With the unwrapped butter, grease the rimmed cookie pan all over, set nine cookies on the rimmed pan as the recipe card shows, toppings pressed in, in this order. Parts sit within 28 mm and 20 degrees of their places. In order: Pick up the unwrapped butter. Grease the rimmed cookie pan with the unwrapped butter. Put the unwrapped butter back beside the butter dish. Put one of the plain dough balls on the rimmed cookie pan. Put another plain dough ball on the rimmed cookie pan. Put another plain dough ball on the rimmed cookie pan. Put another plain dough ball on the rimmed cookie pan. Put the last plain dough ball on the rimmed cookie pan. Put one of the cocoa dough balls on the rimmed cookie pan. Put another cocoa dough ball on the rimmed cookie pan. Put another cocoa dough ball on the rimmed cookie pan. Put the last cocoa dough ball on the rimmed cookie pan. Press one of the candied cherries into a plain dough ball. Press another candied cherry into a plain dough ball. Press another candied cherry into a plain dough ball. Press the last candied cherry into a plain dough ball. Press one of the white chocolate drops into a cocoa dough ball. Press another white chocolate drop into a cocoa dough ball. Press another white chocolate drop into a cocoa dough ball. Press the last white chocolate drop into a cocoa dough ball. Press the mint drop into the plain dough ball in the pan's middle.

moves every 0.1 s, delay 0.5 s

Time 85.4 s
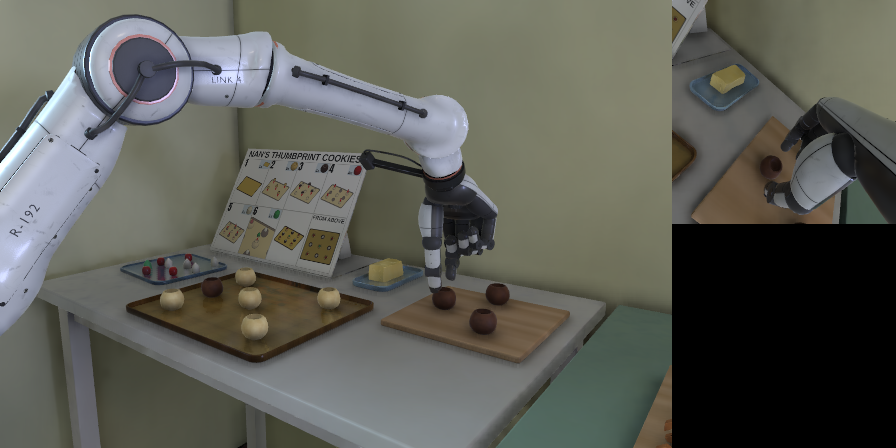C511 R546569476499600500551500586035t522528677i522605678m509562605r486557594l470556584e447491388

hold
R499499500
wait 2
R501508502
R502518504t500504500i500497500
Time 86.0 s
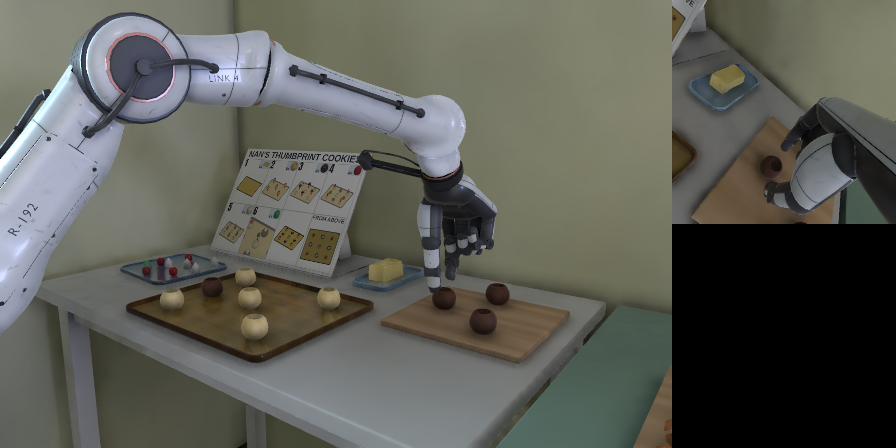C511 R545569476500600500551500586035t522528677i522605678m509562605r486557594l470556584e447490388

R502522503t500506500i500495500
R501518501i500495500
R500511499t500505500i500495500
R499504499t500504500i500495500
Rt499504500i499495500
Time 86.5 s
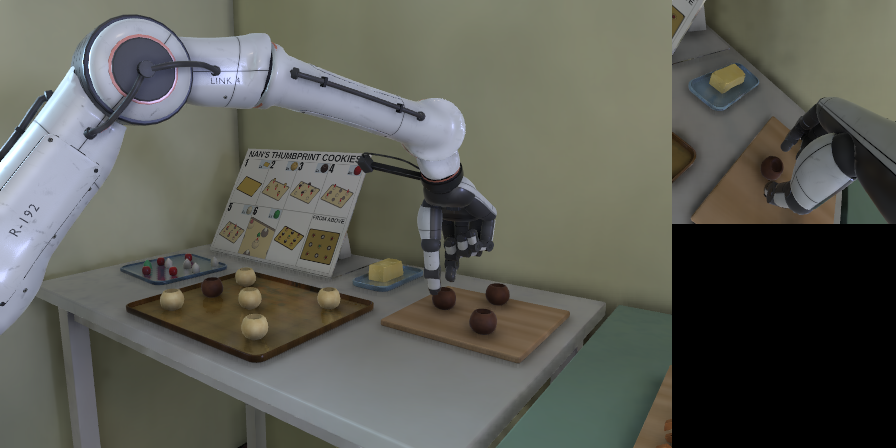C511 R546572476500600500551500586035t522528677i522605678m509562605r486557594l470556584e447491388

Rt499504500i499495500
Rt500505500i500494500
Rt500501500i500498500
Rt501505499i501494499m500500499r500500499
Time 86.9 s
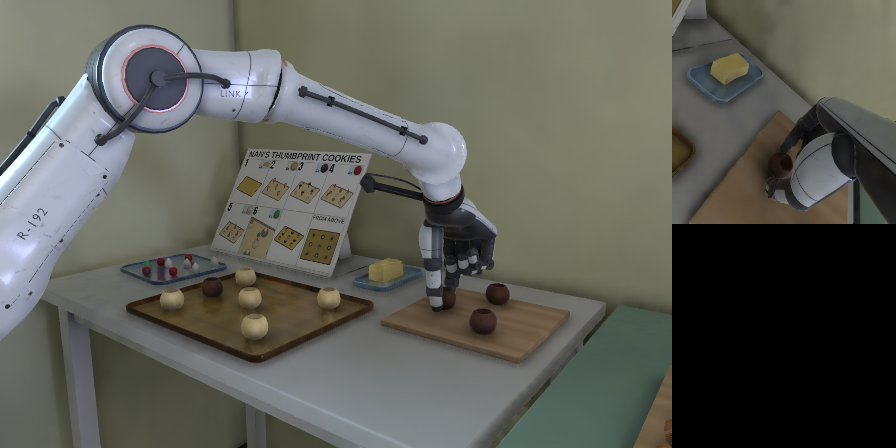C511 R546579477500600500551500586025t522534677i522600678m509562605r486557594l470556584e449493389

Rt501509497i501490497m500499495r500500496l500500496
R499498499t501512497i501488497l501500496
R498488499m500500495r500500496
R494476499t501513497i501489497m500500495r500500496l501501496
R480470497r500500496
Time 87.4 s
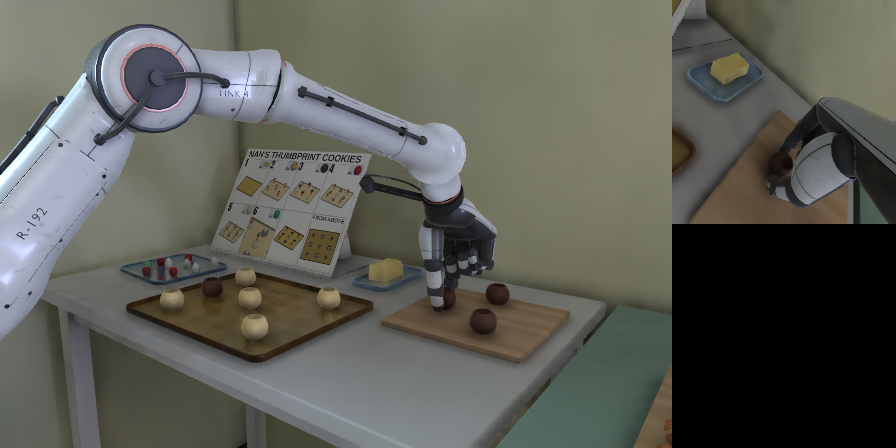C511 R546579477500600500551500586020t521537677i521596679m509562605r486557594l470556584e449493389

R465472495m500500496r500501496l500501497
R453481494t501512498m500500496r500501496l500501497
R446491492500499500500
R443498493m500500496r499501496l500501497
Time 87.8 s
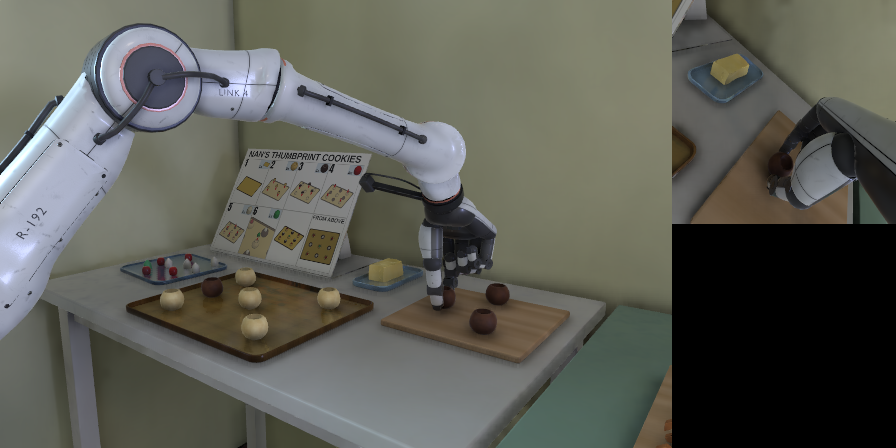C511 R546577477500600500551500586019t521538676i521594678m509561600r486557590l470556581e448492389

R444499494
R443500495m500501497r499501497l500501498
R443500495499499501500
R443499494m500502498r500502499l500501499
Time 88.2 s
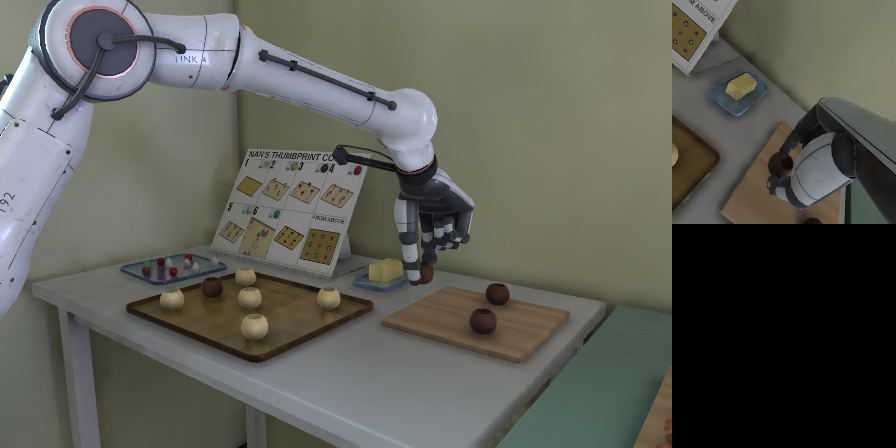C511 R533566475501600501551499586019t521538676i521594678m509562595r486557585l470557576e437484383

R444499493
R445499493
R446499494r500502499
R444499494499499502500
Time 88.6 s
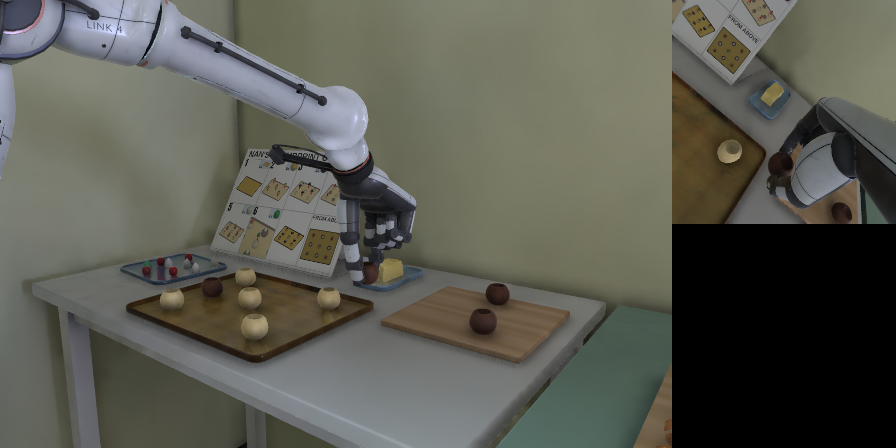C511 R508566473501600502551498586019t521538677i521594678m509562591r486558581l469559573e420476374

R444500494
R443503495
R445507495499499501500
R455518496
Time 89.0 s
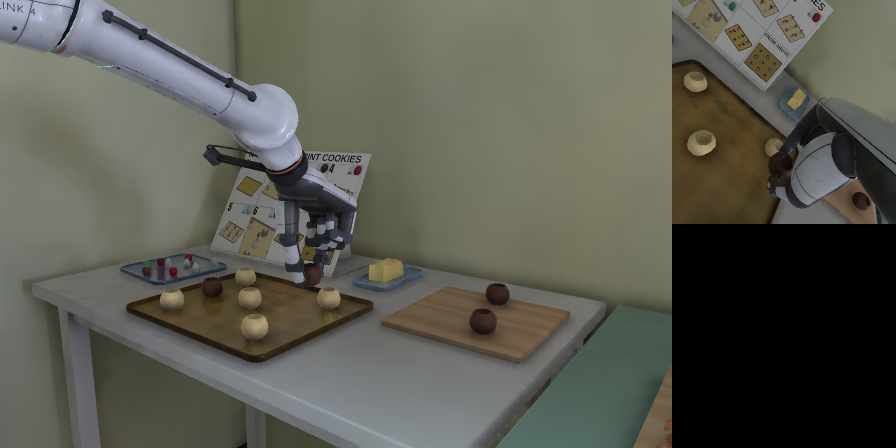C511 R484566470502600501550498586020t521538677i521594678m509564589r486560580l469560573e406473362

R467527498
R482528499500499502500
R493523498
R499514498
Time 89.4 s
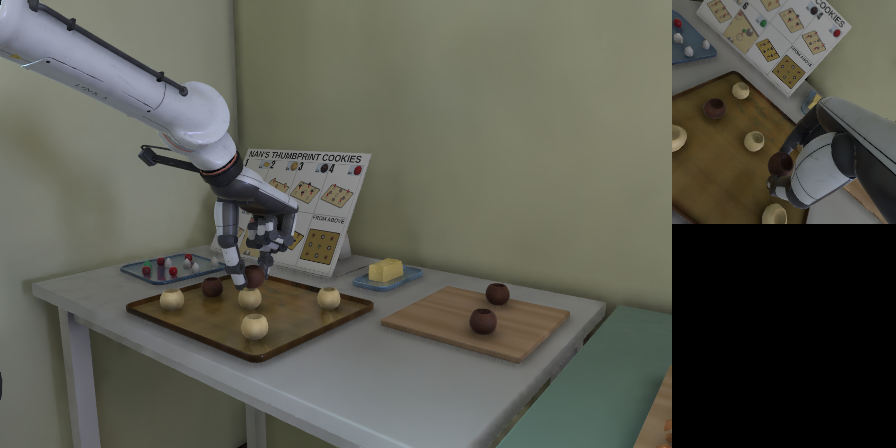C511 R460566468502600501550498587020t521538677i521594678m509564589r486561580l469560572e397473349

R500508499t500509498i501491498
R500504500t500503499i500497499
R500502500t500499500i500501500
Rt500499500i500501500
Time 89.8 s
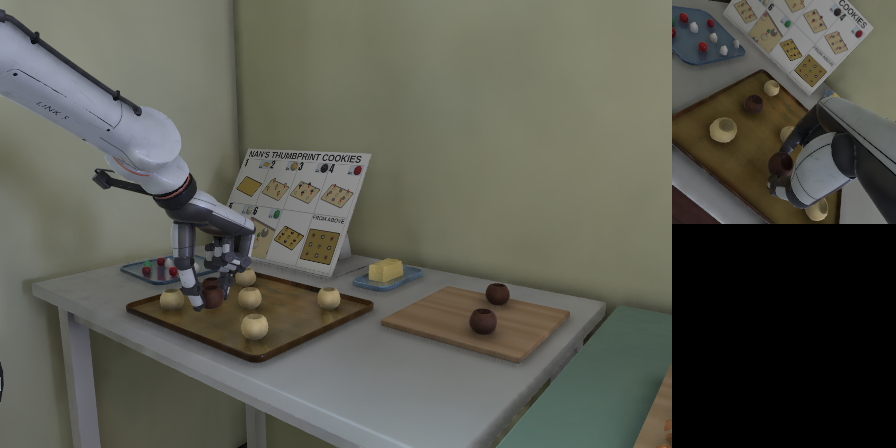C511 R445576466502600501549499587020t521538677i521594678m509564589r486561580l469560572e397474345

Rt500498500i500502500
Rt500498500i500502500
Rt500494500i500506500m500499503r500499502l500499502
Rt500492500i500508500m500499508r500500505l500500504
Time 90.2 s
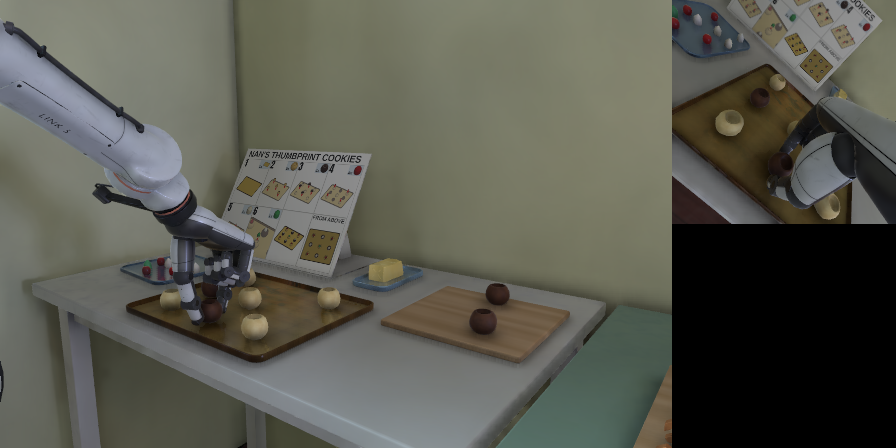C511 R445581466500600501549499587020t521538677i521594678m509564589r486561580l469560572e398474347

Rm500497511r500498505l500498505
R501500499m500498510r500497509l501497508
Rm499500508
R501500499r499501505l501500504
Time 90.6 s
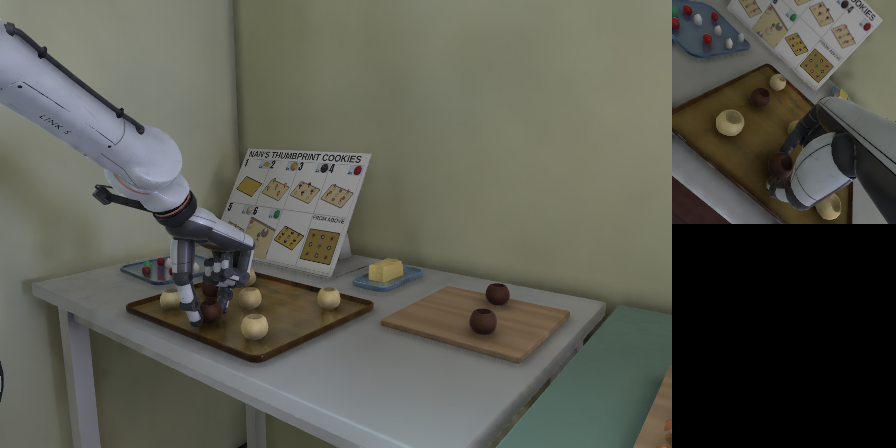C511 R444581466500600501549499587024t521535677i521597678m509564589r486561580l469560572e398474347

Rr500500503l501500502
Rm500500502r500500503l501500502
Rr500499502
R501494499r500499502l500499501
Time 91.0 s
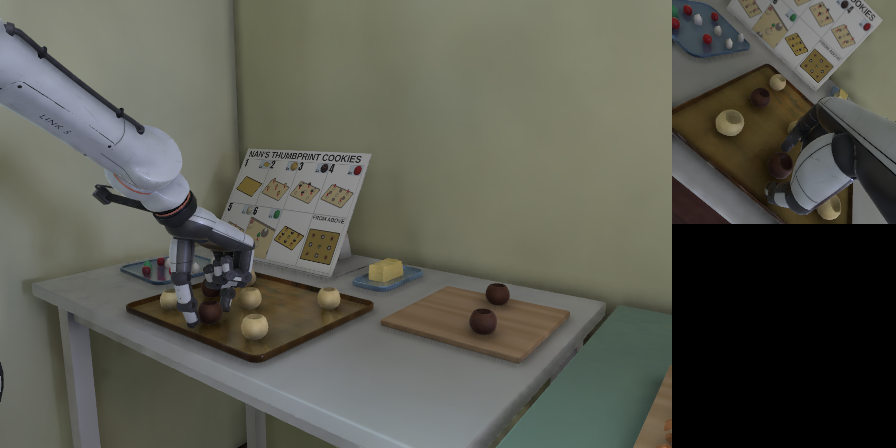C511 R445581466500600501549499587034t521528677i521605678m509561600r486559586l469557578e398474347

R502484499l500499501
R510476498
R523474496
R535479494
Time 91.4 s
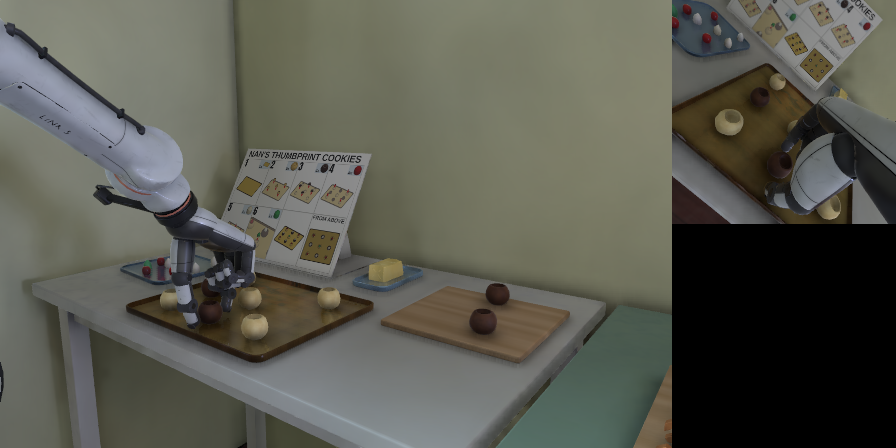C511 R445581466500600501549499587035t521527677i521606678m509562604r486558592l470556583e398474347

R544486492
R549494490
R552498490
R552499490
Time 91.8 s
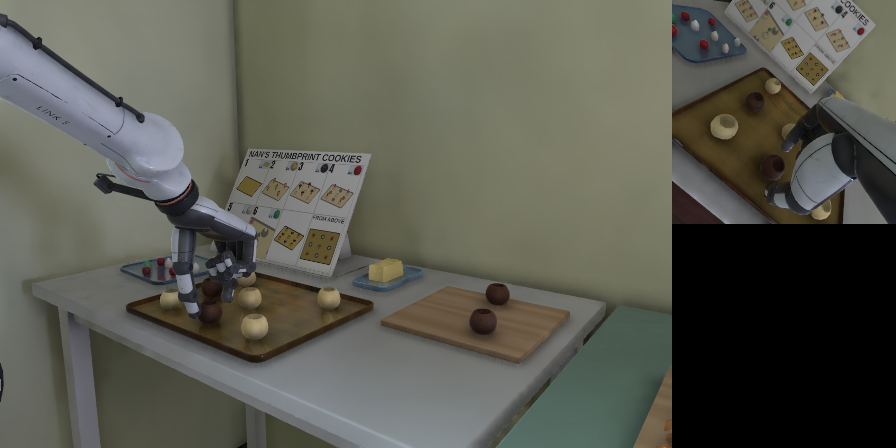C511 R447575466501600501549499587035t521527677i521606678m509561605r486557594l469555585e397474344

R550500489500499499500
R549500489
R551500490
R551500490
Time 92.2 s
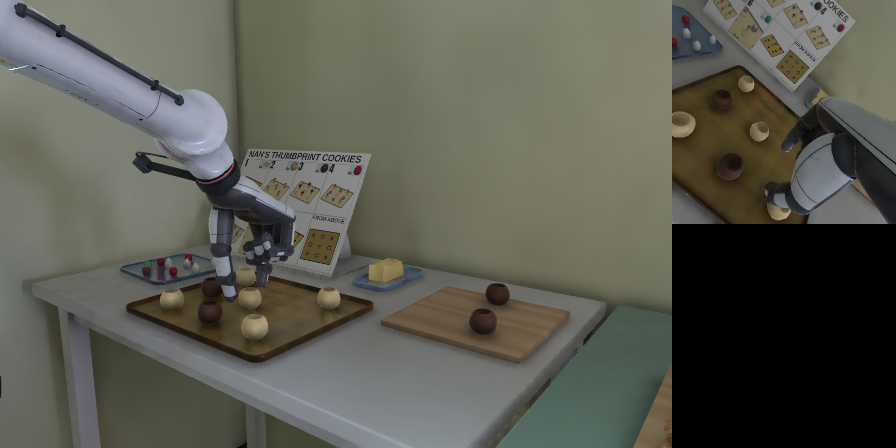C511 R464569463500600501549499587035t521527677i521606678m509561605r486557594l469555585e396473349

R552500490
R551500491
R551500491
R550499491500500499500
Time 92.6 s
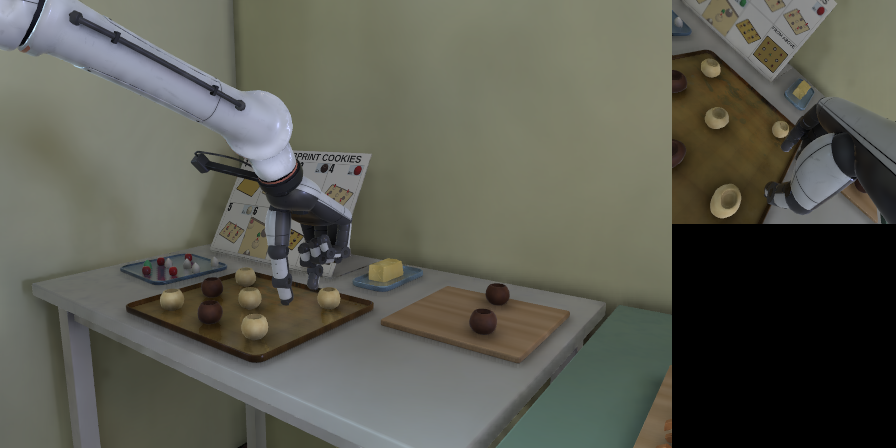C511 R487568459499600501548499588035t521527677i521606678m509561605r486557594l469555585e403473359

R550499491
R551500491
R550501490500500499500
R547501490
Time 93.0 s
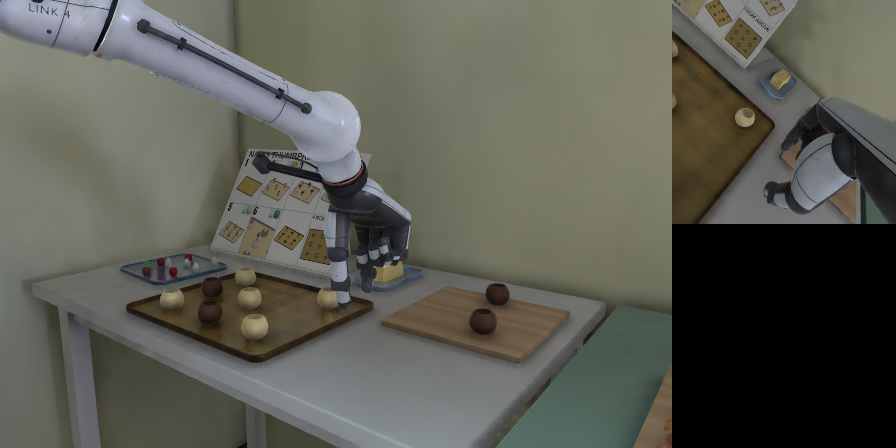C511 R509569455499600501548499588035t521527677i521606678m509561605r486557594l469555585e416474367

R542501492
R534500494
R525499495500500498500
R515499497
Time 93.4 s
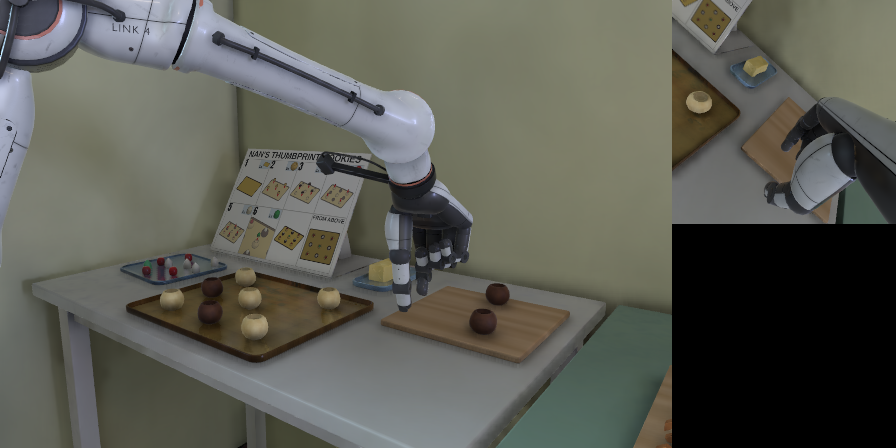C511 R532569451499600501547500588035t521527677i521606678m509561605r486557594l469555585e432479373

R505499498
R500499499
hold
hold
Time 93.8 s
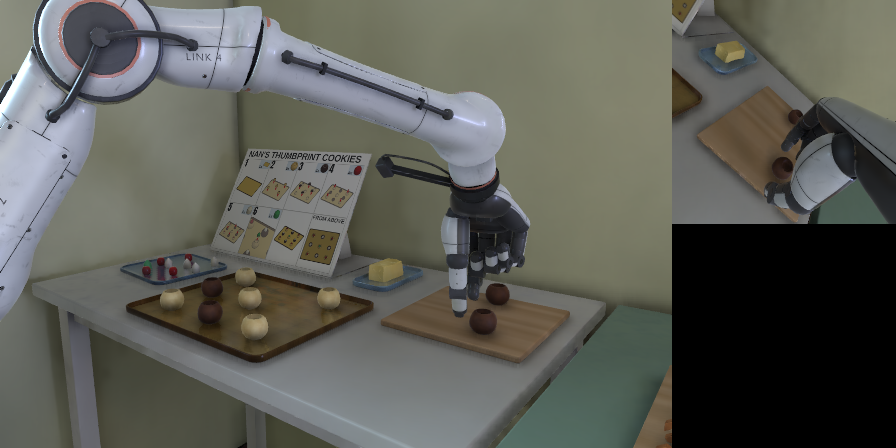C511 R551570448499600500547500588035t521527677i521606678m509561605r486557594l469555585e446486376

hold
hold
R498498500
hold
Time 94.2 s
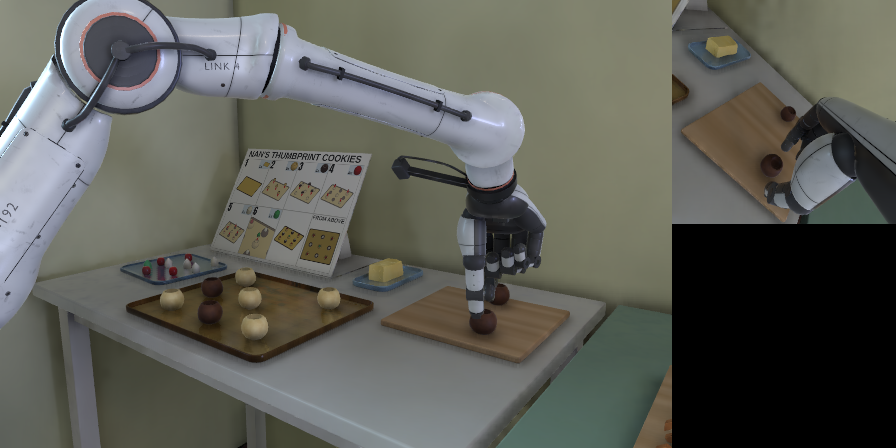C511 R555570447500600500547500588035t521527677i521606678m509561605r486557594l469555585e449488377

R498499500
hold
hold
R501508502
R504517505t500504500i500498500
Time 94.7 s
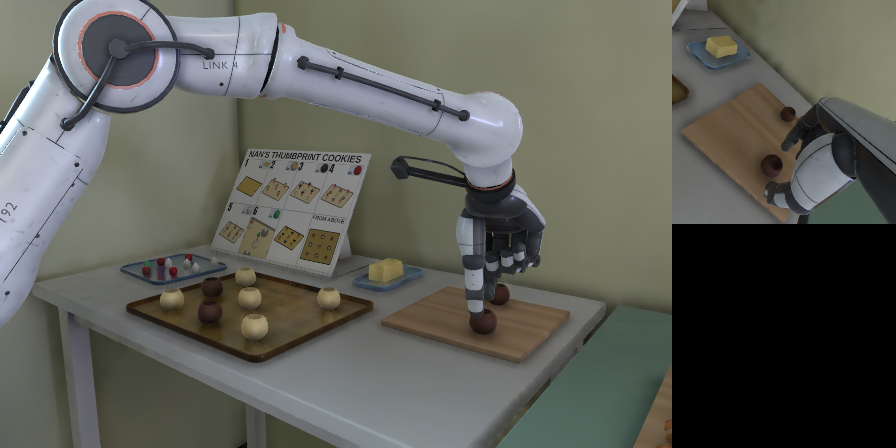C511 R555569447501600500547499588035t521527677i521606678m509561605r486557594l469555585e448488377

R503520505t500506500i500495500
R501516503
R500510501t500505500i500495500
R499505500t500505500i500495500
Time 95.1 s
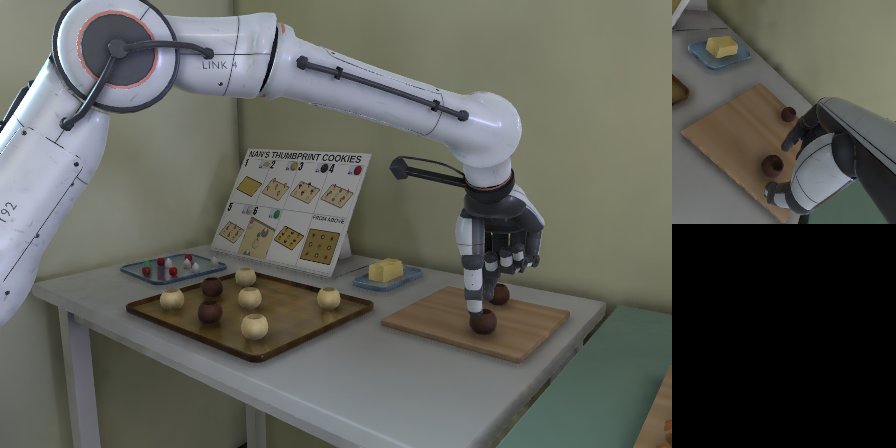C511 R555570447501600500547499588035t521527677i521606678m509561605r486557594l469555585e448488377

Ri500495500
Rt500505500i500495500
Rt500505500i500495500
Rt500501500i500499500
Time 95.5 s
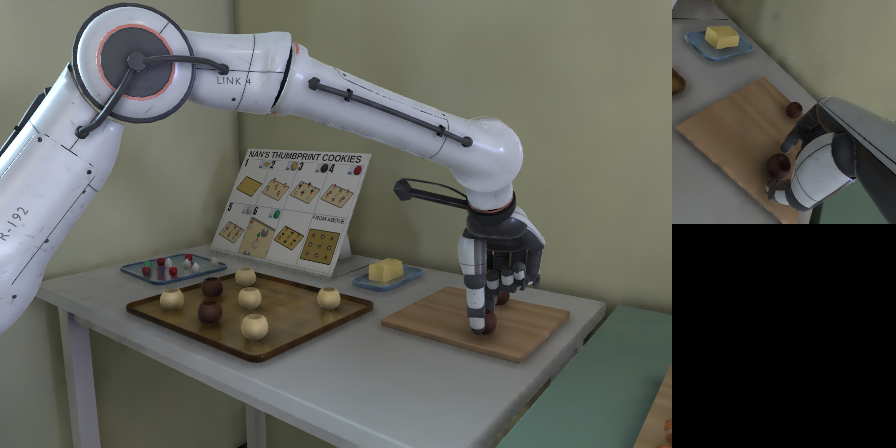C511 R556578449500600500547500588028t521533677i521602678m509561605r486557594l469555585e451490378

R499499499t500504499i500495499m500500499r500501498l501501499
Rt501509498i501491498m500500496r500500496l501501496
Rt501511497i501488497m500500495r500500496
Rm500500495r500500496l501501496
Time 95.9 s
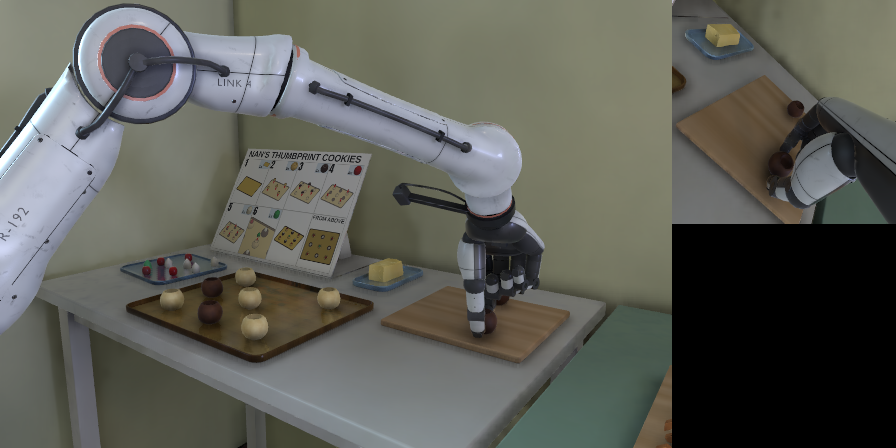C511 R556579449500600500547499588021t521537677i522598678m509561605r486557594l469555585e451490379

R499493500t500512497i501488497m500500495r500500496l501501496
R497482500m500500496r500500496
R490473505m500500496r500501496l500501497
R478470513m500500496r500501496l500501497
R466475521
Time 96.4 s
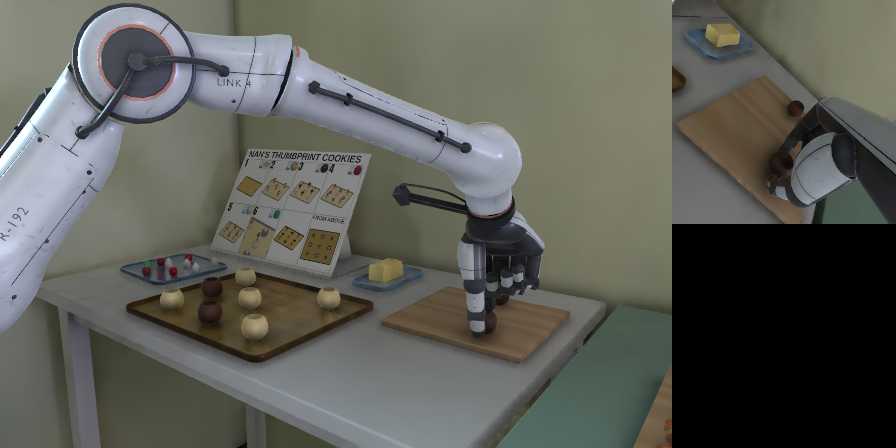C511 R556579449501600500547499588019t522539677i522596678m509561601r486557590l470556581e451490379

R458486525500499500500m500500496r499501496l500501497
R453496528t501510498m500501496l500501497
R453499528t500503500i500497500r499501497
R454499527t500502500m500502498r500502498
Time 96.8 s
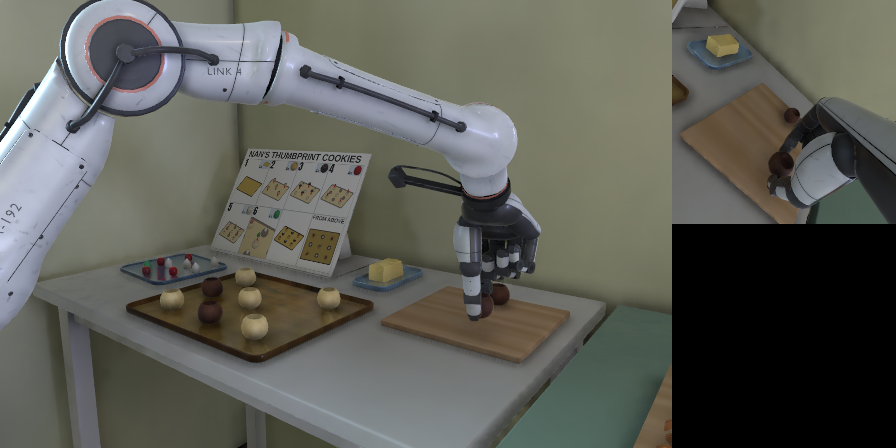C511 R553571451501600501547499588019t521539676i521596678m509562596r486558585l470558577e449489378

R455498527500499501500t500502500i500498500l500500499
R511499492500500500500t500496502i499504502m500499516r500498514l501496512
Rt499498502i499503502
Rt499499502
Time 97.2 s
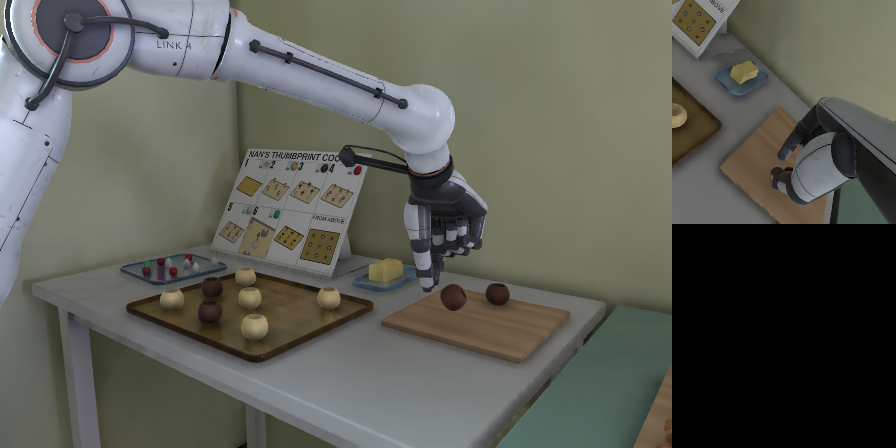C511 R535566462501600501546499589002t522550674i523585675m509562590r486558581l469559573e437482378

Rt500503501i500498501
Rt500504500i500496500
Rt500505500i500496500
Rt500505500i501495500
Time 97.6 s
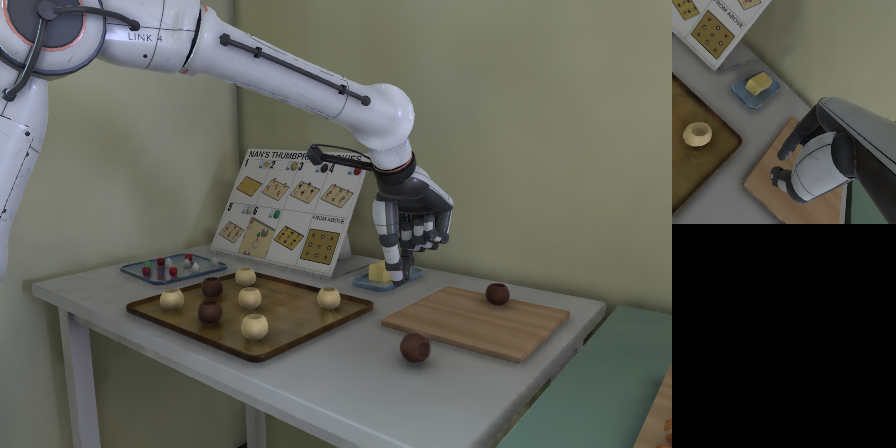C511 R530566465503600500547499588003t522549675i522587677m509561597r486557587l470556579e431480378

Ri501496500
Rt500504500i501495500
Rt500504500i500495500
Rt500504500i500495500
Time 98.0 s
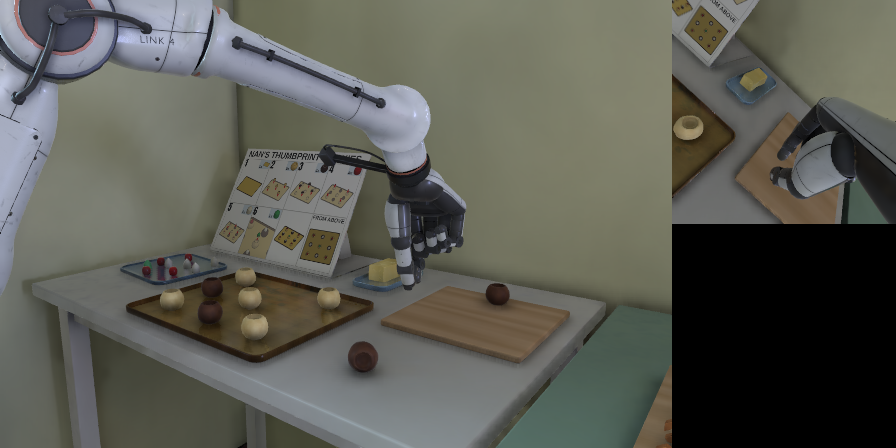C511 R530566465501600501546499589001t521551677i522585678m509562605r486557594l470555585e433481378

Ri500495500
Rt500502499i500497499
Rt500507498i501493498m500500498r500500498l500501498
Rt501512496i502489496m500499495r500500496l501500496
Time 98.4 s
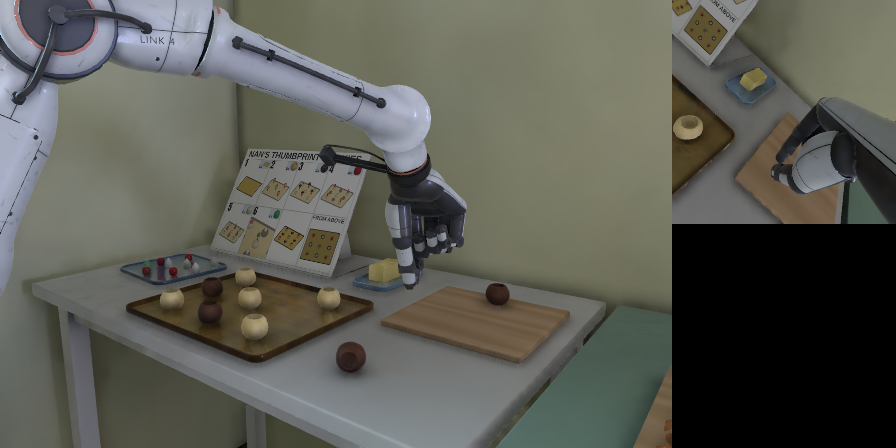C511 R530566465501600501546499589000t521557677i523580678m509562605r486557594l470555585e433481378

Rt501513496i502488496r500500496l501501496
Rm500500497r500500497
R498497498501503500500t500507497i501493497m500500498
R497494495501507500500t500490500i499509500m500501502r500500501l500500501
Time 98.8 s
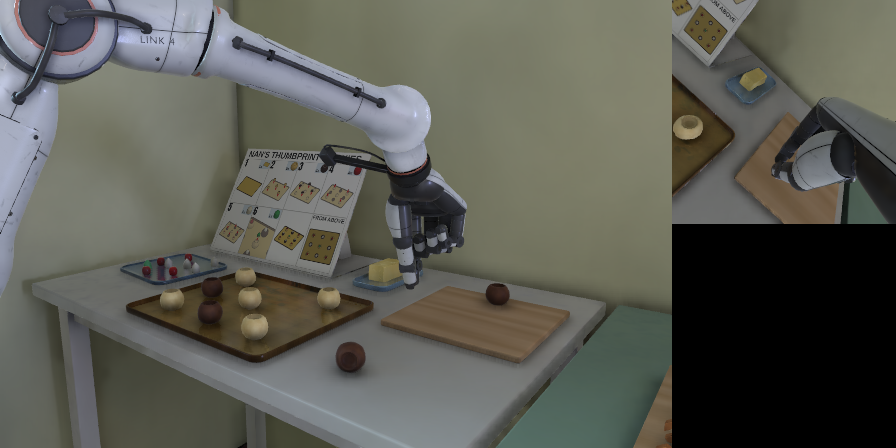C511 R530566465501600501546499589000t521558677i523576678m509562605r486557594l470555585e433481378

R494493490502511501500t500476501i498521501m500500503r500500503l500500503
R491494486502515501500t500471501i498526501
R488495481502517501500t500476500i499521500m499500503r500500503l500500503
R485496478502517501500i500511499l500499502
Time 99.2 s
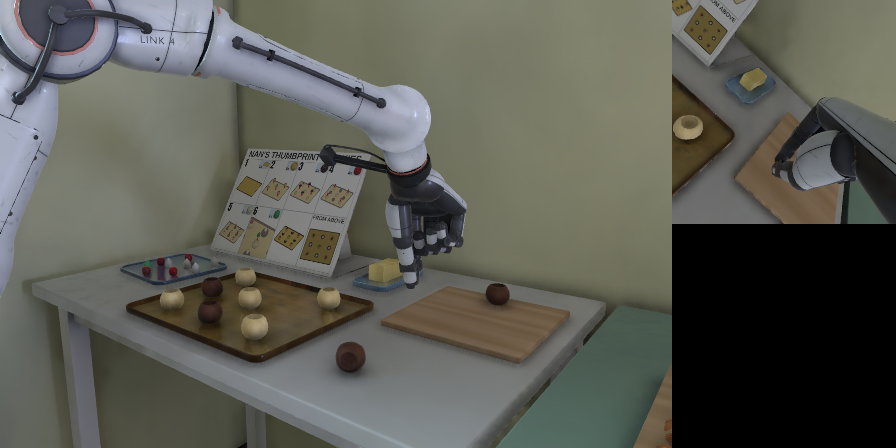C511 R530566465501600501547499588000t521560677i523576678m509561600r486557590l470556581e433481378

R483498474502517501500
R483498472501516501500
R484498473501515501500m500500501
R486498476501516501500
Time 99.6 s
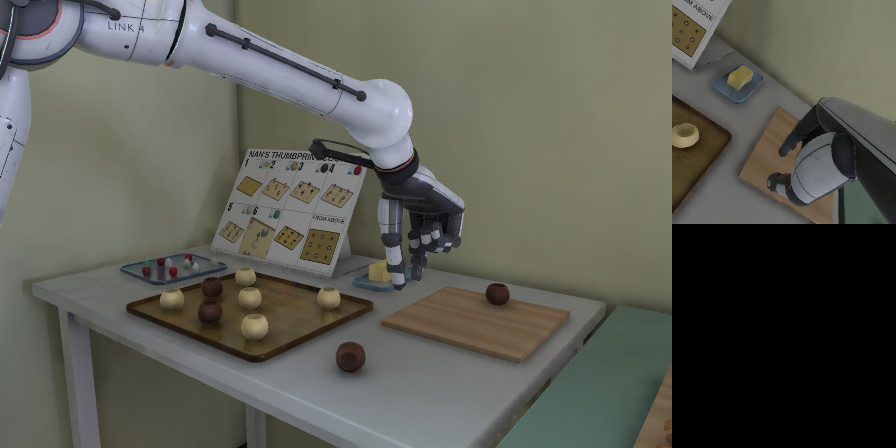C511 R528564460500600504563497578023t521536677i522598679m509561603r486557592l470556583e427478374

R486499477501517502500
R486499477501517502500
R485500477501516501500
R485501477501516501500
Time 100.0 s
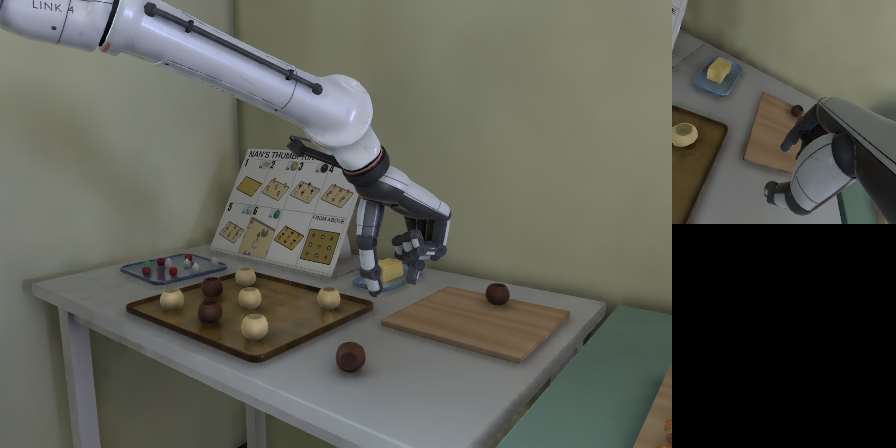C511 R521563449500600508580495559034t521528676i522605678m508562605r486557594l469555585e415474366

R484502476500517502500
R485502475500517502500
R485502476501517502500
R486504479501517502500
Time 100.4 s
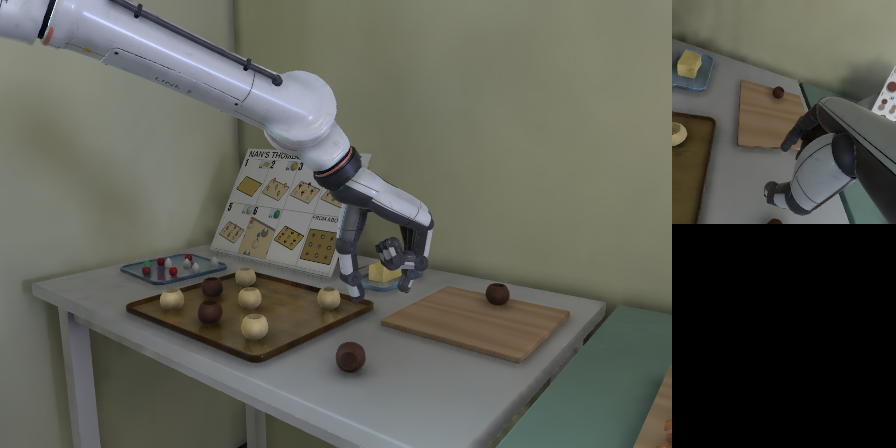C511 R515563439500599512593495537035t521527676i522605678m509561606r486557594l469555585e405473360

R488506483501516502500
R491508487501515502500
R494511490500511501500
R496513494499505501500
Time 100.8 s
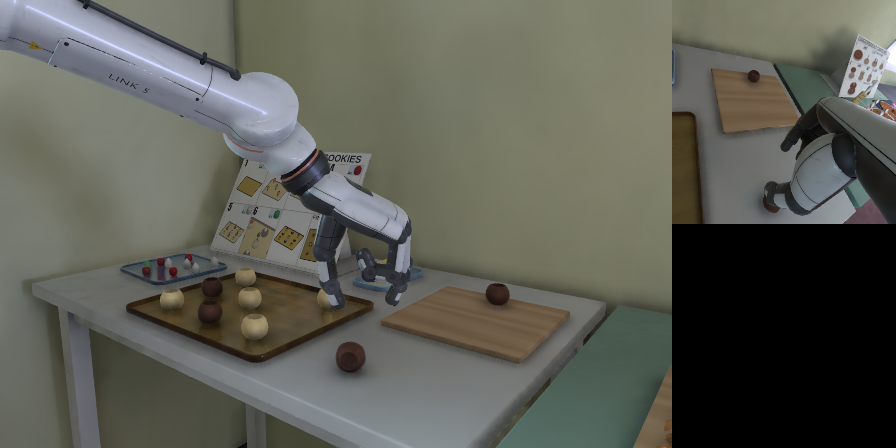C511 R509563429502599515599496512035t521527676i522605678m509561606r486557594l469555585e395473353

R498510497
hold
hold
hold
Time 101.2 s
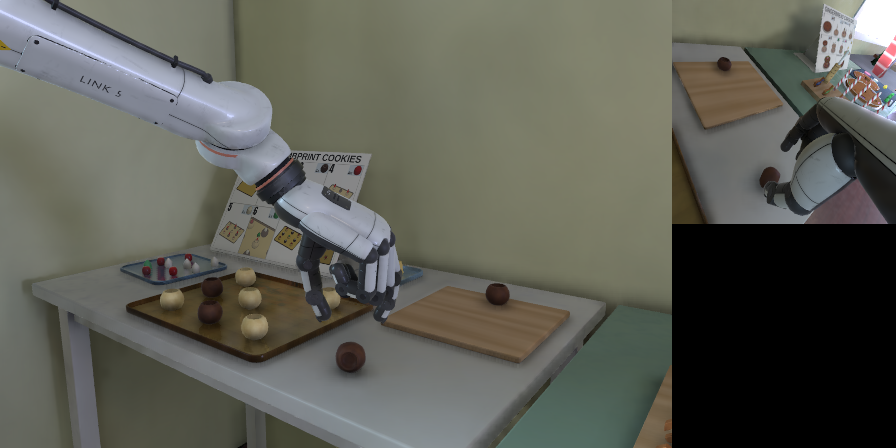C511 R504566422504598518599499488035t521527676i522605678m509561606r486557594l469555585e390474349

R500500500
R500502500
R500508501
R501514503
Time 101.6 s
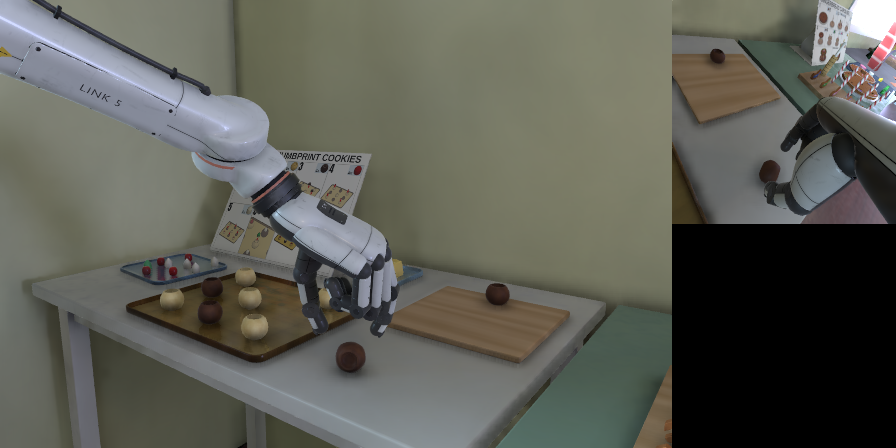C511 R503570420503598517599499486035t521527676i522605678m509561606r486557594l469555585e391474349

R501517503
R500517502
R500515500
R500512500t500504500i499497500
R500507500t500505500i499496500
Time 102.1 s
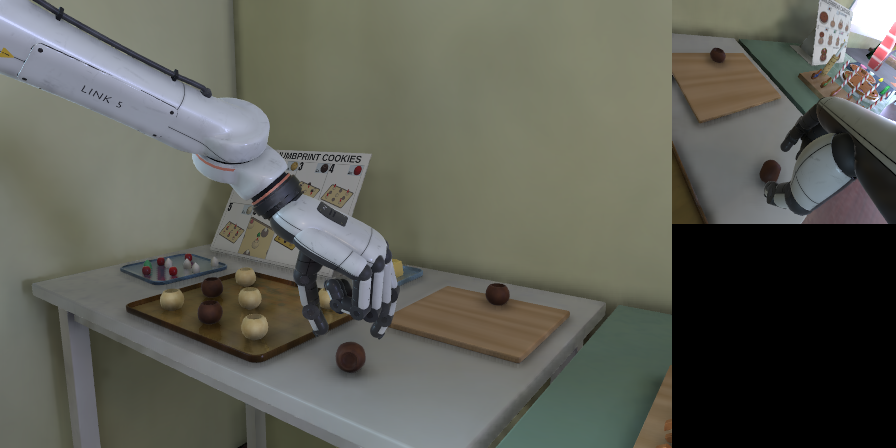C511 R503571421503599517599499486035t521527676i522605678m509561606r486557594l469555585e391474349

R500504500t500505500i500495500
Rt500504500i500495500
Rt500504500i500495500
Ri500495500
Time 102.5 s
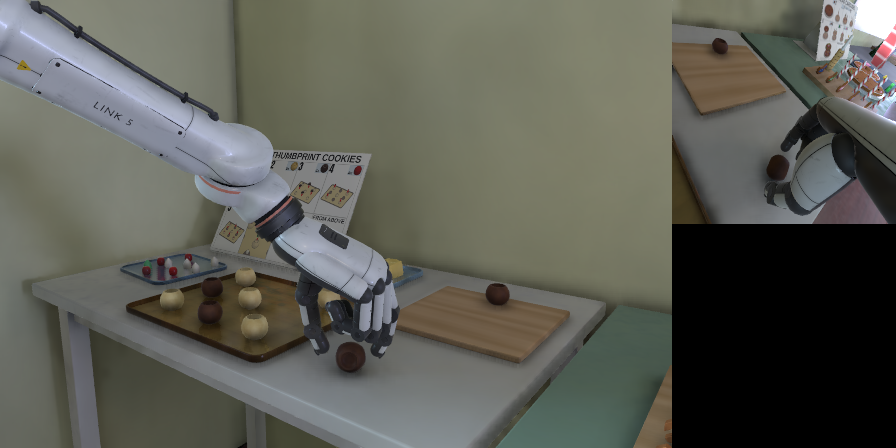C511 R503579422503599517599499486035t521527676i522605678m509561606r486557594l469555585e395473352

Rt500504500i500495500
Rt500504500i500495500
Rt500499500i500499500
Rt500503499i500495499m500500499r500500499l501500499
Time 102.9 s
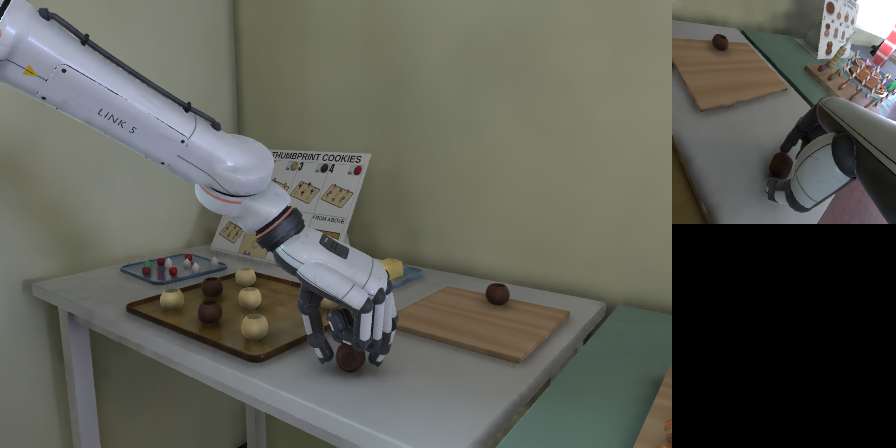C511 R504581422503599517599499486027t522533676i522601678m509561605r486557594l469555585e396473353

Rt500507498i500491497m500500496r500501496l501501497
Rt501512498i501489497m500499495r500500496l501501496
Rm500500495r500500496l501501496
R500500499t501512498m500500495r500500496l501501496
